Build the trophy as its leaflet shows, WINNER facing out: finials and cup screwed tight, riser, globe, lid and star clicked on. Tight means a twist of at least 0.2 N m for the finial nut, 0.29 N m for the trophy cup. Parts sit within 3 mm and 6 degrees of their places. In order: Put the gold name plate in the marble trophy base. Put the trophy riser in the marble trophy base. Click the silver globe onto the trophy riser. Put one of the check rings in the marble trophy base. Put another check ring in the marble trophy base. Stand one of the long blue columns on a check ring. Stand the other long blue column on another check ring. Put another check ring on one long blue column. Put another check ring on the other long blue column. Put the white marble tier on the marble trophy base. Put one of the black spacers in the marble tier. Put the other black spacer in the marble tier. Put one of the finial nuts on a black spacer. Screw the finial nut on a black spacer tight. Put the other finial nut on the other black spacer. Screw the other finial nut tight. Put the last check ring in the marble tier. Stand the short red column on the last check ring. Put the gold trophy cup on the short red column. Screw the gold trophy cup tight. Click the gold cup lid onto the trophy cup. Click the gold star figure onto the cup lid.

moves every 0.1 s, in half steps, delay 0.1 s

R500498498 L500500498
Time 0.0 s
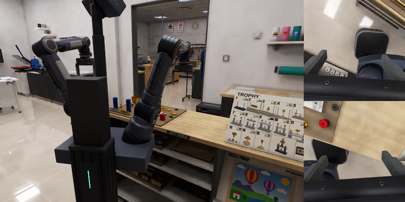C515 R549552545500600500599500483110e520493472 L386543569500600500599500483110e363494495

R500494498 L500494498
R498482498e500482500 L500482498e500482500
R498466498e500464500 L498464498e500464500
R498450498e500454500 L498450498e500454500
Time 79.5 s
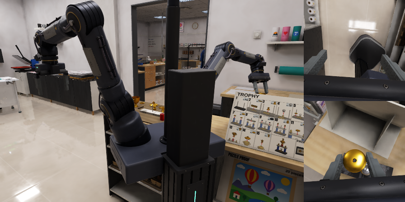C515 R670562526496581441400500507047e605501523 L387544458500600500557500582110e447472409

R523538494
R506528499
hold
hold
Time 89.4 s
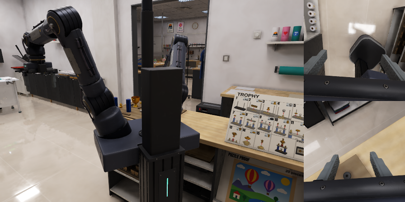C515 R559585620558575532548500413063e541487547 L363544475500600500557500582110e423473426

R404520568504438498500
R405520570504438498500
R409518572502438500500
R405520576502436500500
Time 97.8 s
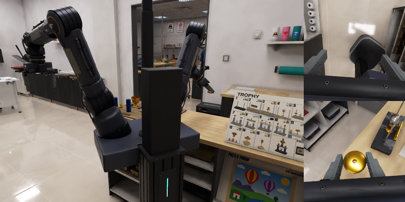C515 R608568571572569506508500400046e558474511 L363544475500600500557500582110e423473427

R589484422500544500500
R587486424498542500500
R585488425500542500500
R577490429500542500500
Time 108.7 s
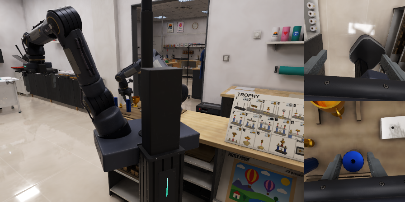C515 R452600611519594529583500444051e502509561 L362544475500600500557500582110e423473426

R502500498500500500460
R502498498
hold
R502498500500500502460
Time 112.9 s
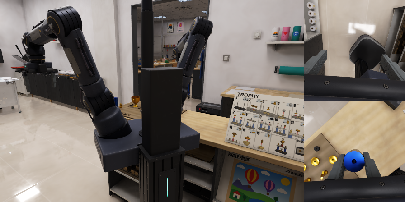C515 R565553569532594512533501405036e559472489 L363544475500600500557500582110e423473427

R604482459498518498500
R602486461498518500500
R606488459500518500500
R602488461500516498500
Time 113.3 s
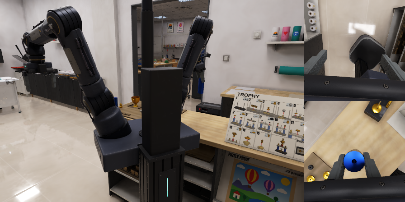C515 R589549560533594506519500402036e557472482 L363544475500600500557500582110e423473427

R602488459500518498500
R606486459500518498500
R606486461500518498500
R608490460500518500500
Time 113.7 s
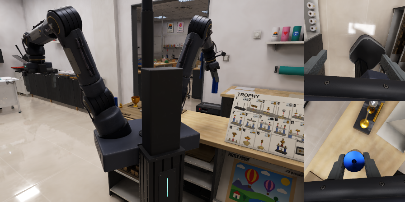C515 R608547552534594503508500400036e555472483 L363544475500600500557500582110e423473427

R606496459500516500500
R606498457500516498500
R608496458500518498500
R610494460500518498500
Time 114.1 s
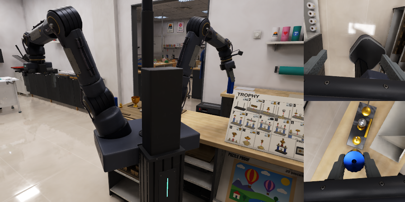C515 R633545543534594498494500400036e556471497 L363544475500600500557500582110e423473427

R610494462500518498500
R608496460500518498500
R602498457500518500500
R604500455500518500500
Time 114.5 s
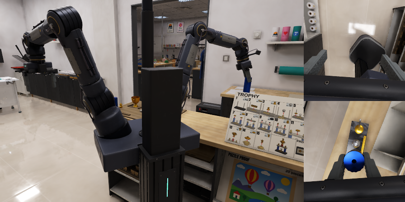C515 R655544535534594494481500402036e563478521 L363544475500600500557500582110e423473427

R604506457500516498500
R585516466500510498500
R567522472
R535526487
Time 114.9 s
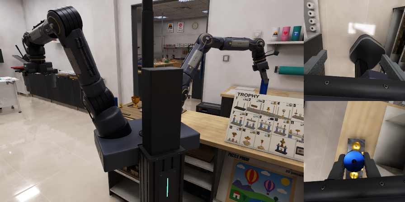C515 R673546528533594490472500404036e576489529 L363544475500600500557500582110e423473427

R514528495
R500518500
hold
hold
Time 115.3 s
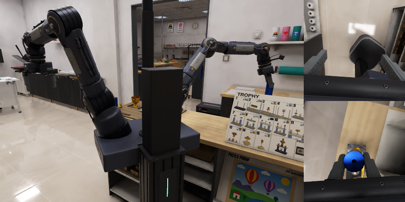C515 R679552526533594490472500404036e581494530 L363544475500600500557500582110e423473427

hold
hold
hold
R496498500
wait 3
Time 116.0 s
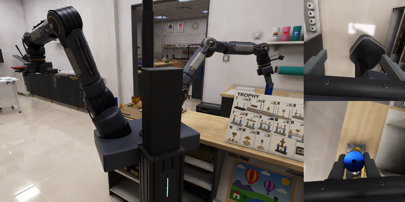C515 R678551526533594490472500404036e580493530 L363544475500600500557500582110e423473427

R498504498
R496510496
R496512498
R498510498
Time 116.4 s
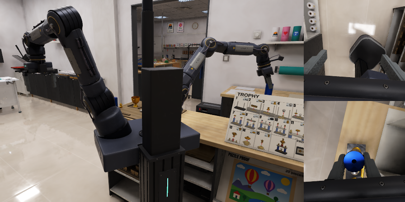C515 R678553526533594490472500404036e580493530 L363544475500600500557500582110e423473427

R498510498
R498512496
hold
R498502498
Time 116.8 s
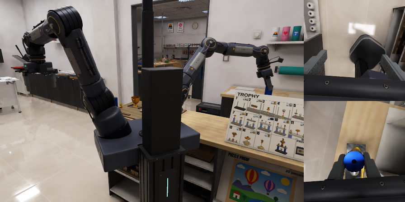C515 R678556526533594490472500404036e580494530 L363544475500600500557500582110e423473427

hold
hold
R498526498
R498556496
R498582498
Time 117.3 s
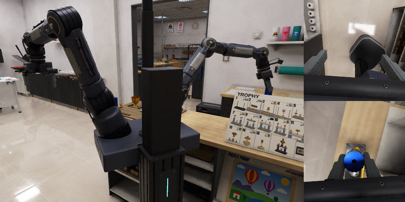C515 R678559525533594491472500404036e580494531 L363544475500600500557500582110e423473427

R498592500
R496596500
R496596500
R496584498
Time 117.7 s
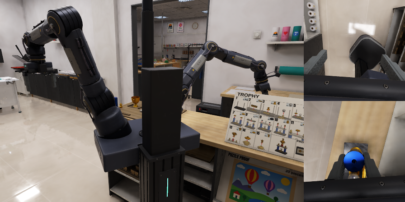C515 R677578526534594491472500404036e583498534 L363544475500600500557500582110e423473427

R498568496
R498548498
R496530498
R496512498
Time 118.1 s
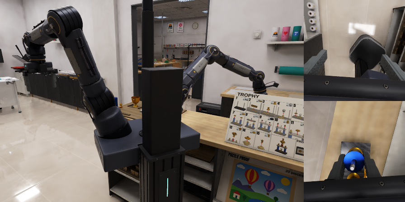C515 R677592526534594490472500404036e587504536 L363544475500600500557500582110e423473427

hold
R498502498500500502500
hold
hold
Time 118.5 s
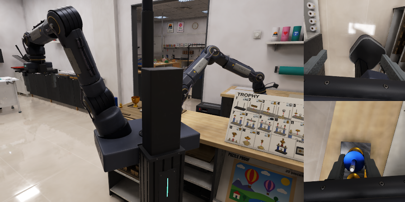C515 R678592526534594491472500404036e587505536 L363544475500600500557500582110e423473427

R496502498500500502514
R496502498500500502512
hold
hold
R500494498500500500500
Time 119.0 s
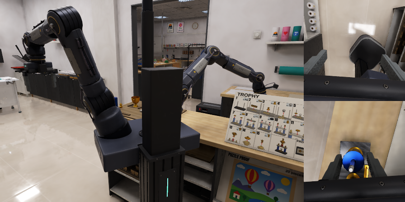C515 R677593525533594490472500404050e587505536 L363544475500600500557500582110e423473427

R500470498
R496442498
R482416504500498500500
R463410513500494500500
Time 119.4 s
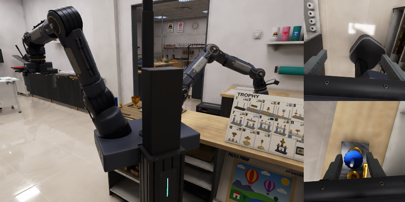C515 R677585525533594490472500404048e586502535 L363544475500600500557500582110e423473427

R437422526500484498500
R415444534500474498500
R398462541500468498500
R394474543498468498500
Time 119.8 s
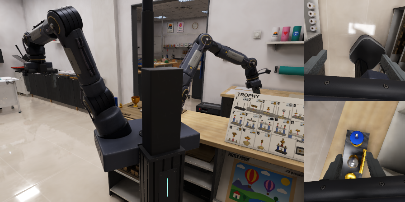C515 R663571531535593495485501401048e572488531 L363544475500600500557500582110e423473427

R396486543498470500500
R400492545500470500500
R402496545500470498500
R400496545500468498500
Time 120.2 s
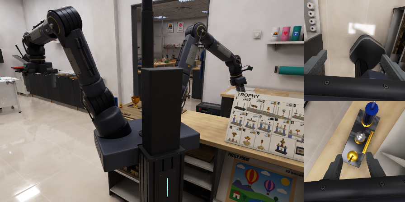C515 R641568540537593503507500400048e559475515 L363544475500600500557500582110e423473427

R399500547500468500500
R402502545500470500503
R397506547500470498500
R396506543500468498500
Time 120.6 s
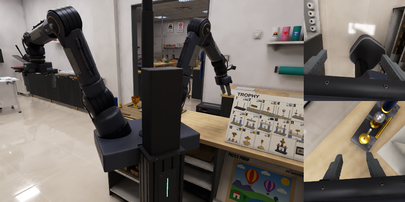C515 R621568550536592511529500404048e557471495 L363544475500600500557500582110e423473427

R394504541500468498500
R396504543502468500500
R392506544502468500500
R390508544502468500500
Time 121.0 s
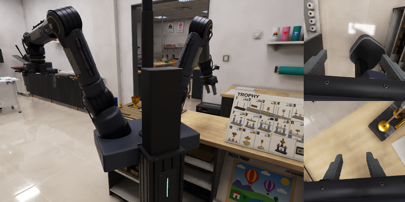C515 R599569559534592520550500414048e558472486 L363544475500600500557500582110e423473427

R390508544500470498500
R390508544500470498500
R392508540502468500500
R390508540502468500500
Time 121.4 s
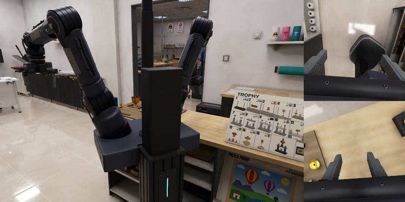C515 R576571568531591528568499427051e559472488 L363544475500600500557500582110e423473427

R392510542502468500500
R390512544502468500500
R389510546502468500500
R394506543502470500500
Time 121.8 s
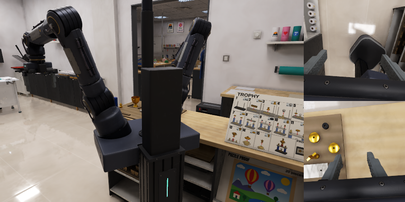C515 R550573578523590536585500447051e559472500 L363544475500600500557500582110e423473427

R396506541502470500500
R392508538502468500500
R396508539502468500500
R394508541502468500500
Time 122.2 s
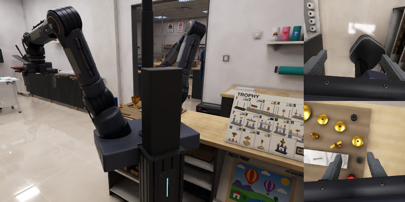C515 R530575585516590541593499464051e556473510 L363544475500600500557500582110e423473427

R392508544504468500500
R392508544504468500500
R390508544502468502500
R390506544502468502500
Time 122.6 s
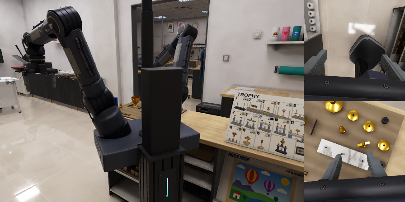C515 R508577594507589545599500486051e549475524 L363544475500600500557500582110e423473427

R394504545504468500500
R396502543504468500500
R398502541502470500500
R396504541502468502500
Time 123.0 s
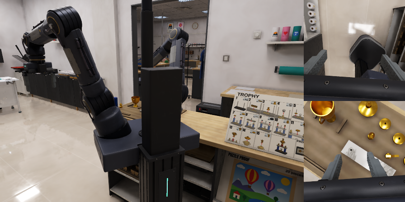C515 R485578604496589546600500509051e539479536 L362544475500600500557500582110e423473427

R396506539504468502500
R394506539504468502500
R392508538504470500500
R394510541502470502500
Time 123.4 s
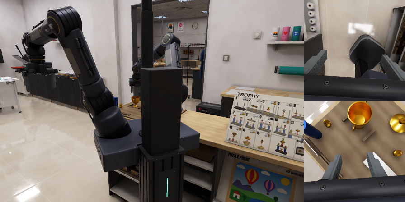C515 R463579612486588545595500530051e529486547 L362544475500600500557500582110e423473426

R390512538502468502500
R392512538504468502500e451566552
R392512538504468502500
R396514543502470502500
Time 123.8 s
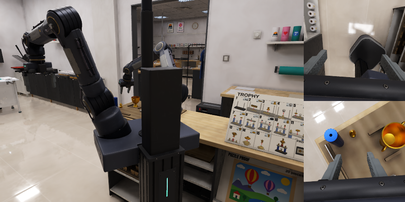C515 R440582620475587542586500551051e518498558 L362544475500600500557500582110e423473426

R408516538502478502500
R423518533502488502500
R452520522
R477524510502498500500
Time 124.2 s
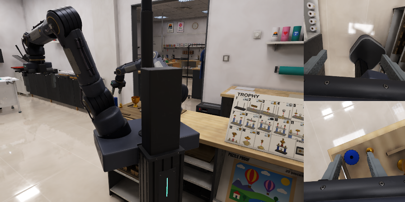C515 R421586628469587539578500562051e505513565 L362544475500600500557500582110e423473426

R496516502
hold
hold
hold
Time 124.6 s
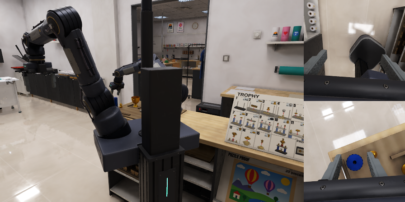C515 R420589628469587539578500563051e502517565 L362544475500600500557500582110e423473426

hold
R506500501
R506500499
R506498499
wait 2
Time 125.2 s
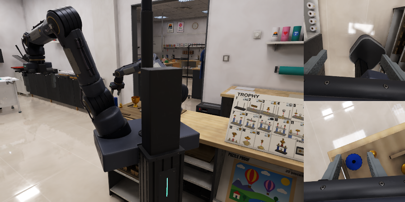C515 R420589628469587539578500562051e502517565 L362544475500600500557500582110e423473426

hold
R503516490
R501532484500502502500
R501540486
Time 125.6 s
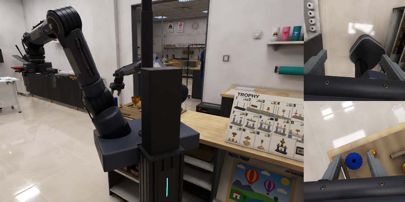C515 R420592627469587539578500562051e502517565 L362544475500600500557500582110e423473426

R501536494
R500530498
R500522500
R502512500
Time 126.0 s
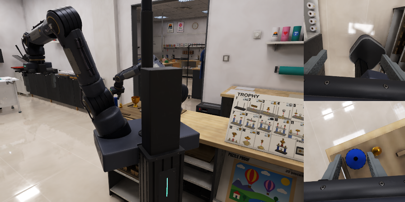C515 R420599626469586539579501562051e501519566 L362544475500600500557500582110e423473426

hold
hold
R502498498500500500460
R502498498500500500460
R502498498500500500460
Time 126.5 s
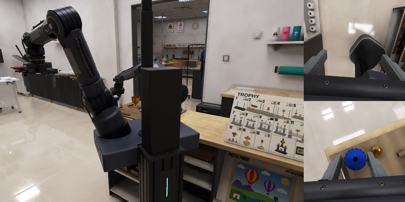C515 R420600627469587539579501562051e501520566 L362544475500600500557500582110e423473426

R502498498500500500460
R502498498500500500490
R502498498500500500490
R502494498500500500490
R504478498
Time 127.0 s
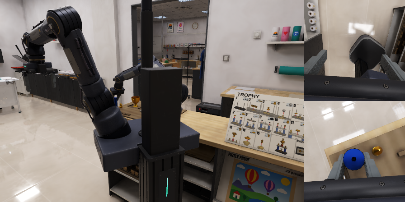C515 R420600626469587539579500562036e501520566 L362544475500600500557500582110e423473426

R504462498
R504458498
R502464498
R502478498
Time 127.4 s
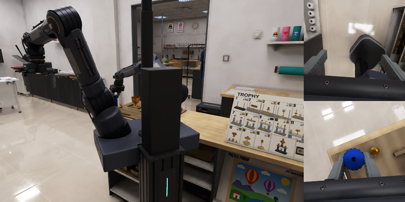C515 R420593626469587539579500562036e502517565 L362544475500600500557500582110e423473426

hold
hold
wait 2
R523484490
R546470482e549462496
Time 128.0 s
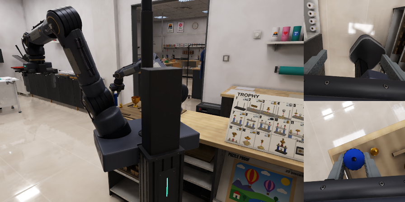C515 R420592626469587539579500562036e502516565 L362544475500600500557500582110e423473426

R573460472
R590464462
R602466459
R610468460
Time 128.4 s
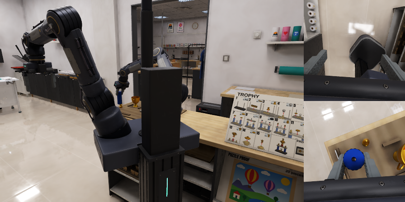C515 R433585621469586539579500562036e515505562 L362544475500600500557500582110e423473426

R610472460
R608476460
R606480461
R610480460
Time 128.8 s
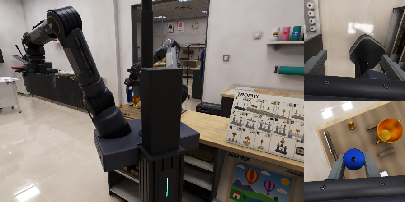C515 R455580613469586539579500562036e532492554 L363544475500600500557500582110e423473426

R610478460
R608476462
R606476459
R606478455
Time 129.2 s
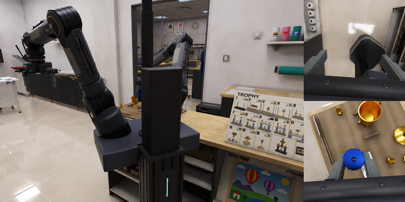C515 R477575605469586539579500562036e548484541 L363544475500600500557500582110e423473427

R608478456500502500500
R608480458
R606480459
R608480460
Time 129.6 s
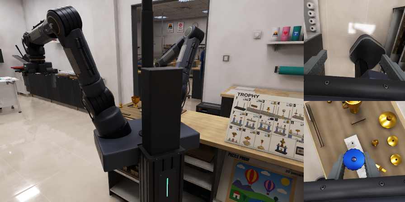C515 R499571596469586540579500561036e559477523 L363544475500600500557500582110e423473427

R608480458498500500500
R604482457
R604478457
R602476457
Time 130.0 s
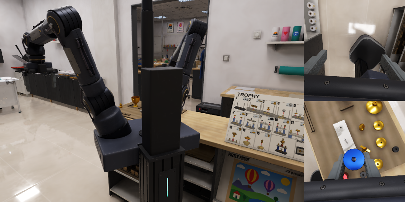C515 R524567587469587539579501561036e553470500 L363544475500600500557500582110e423473427

R602474457
R600476457500500500500
R604478459
R604480461e479498492
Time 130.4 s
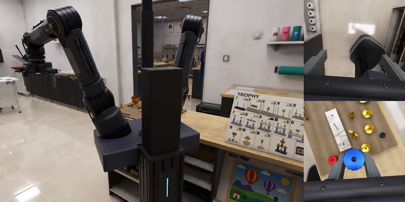C515 R542562579469586539580501561036e548469492 L363544475500600500557500582110e423473427

R606482463
R612480462
R614480458
R610480458
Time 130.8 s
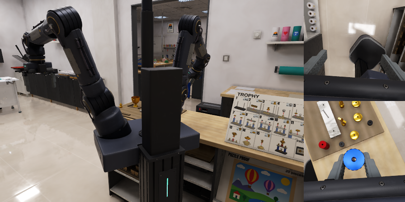C515 R564558572469586540579501561036e545469491 L363544475500600500557500582110e423473427

R608476456
R606476455
R604480455
R602486459500502500500
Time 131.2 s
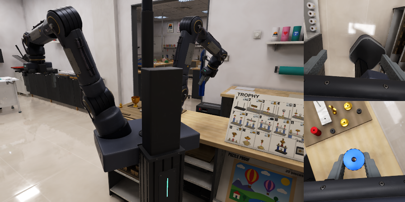C515 R587553563469586539579501561036e549469497 L363544475500600500557500582110e423473427

R604486463
R608486466
R610488464
R608492464
